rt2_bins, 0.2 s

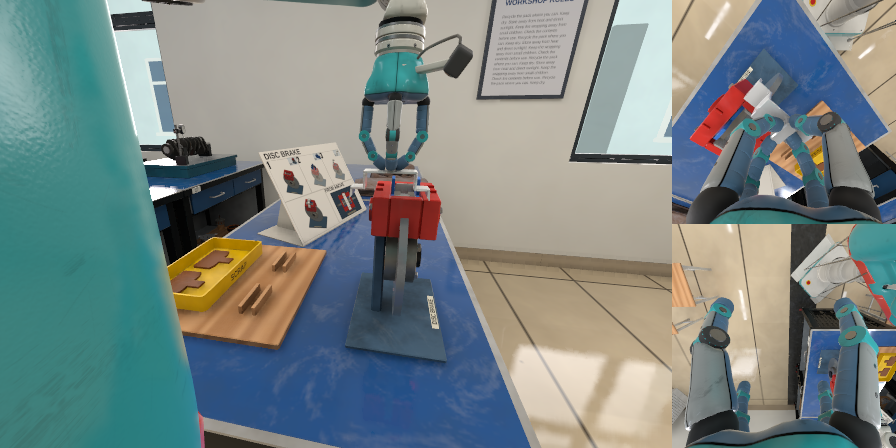R 365 -206 1383, 0 0 -100, 0 100 0, 126, tips 0 -73 123, 72 0 123, 0 72 123, -72 0 123. L 406 364 1103, -5 -5 -100, -70 -71 7, 23, tips 0 17 121, 10 0 122, 0 -20 121, -11 0 123. Base. Head 57 21. Camera 127 78 1159, 51 78 -35, 84 -55 0

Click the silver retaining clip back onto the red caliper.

0 128 128 128 128 128 128 0 128 128 128 128 128 128 128 128 128 128 128 128 160 144 142 125 133 128 238 128 128 128 128 128 128 128 128 128 128 128 128 128 128 128 128 128
